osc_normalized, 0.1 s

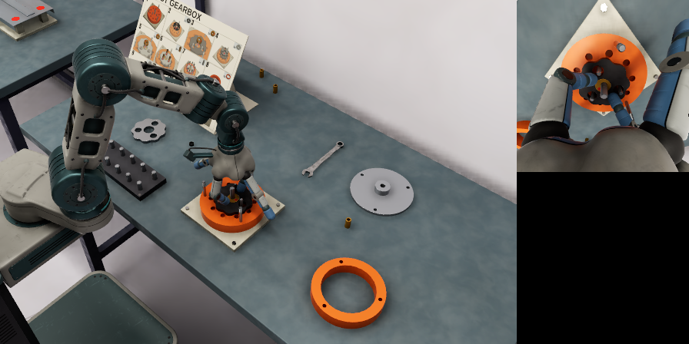R 399 -330 928, 0 0 -100, 100 -2 0, 33, tips 0 -26 157, 123 0 138, 0 26 157, -124 0 138. Base. Camera -260 -983 1966, 52 45 -72, 66 -75 0

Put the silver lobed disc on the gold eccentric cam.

[0.000, 0.000, 0.048, 0.000, 0.000, 0.000, 0.59, 0.000, 0.000, 0.000, 0.000, 0.000, 0.000, 0.000, 0.000, 0.000, 0.000, 0.000, 0.000, 0.000, 0.000, 0.000]
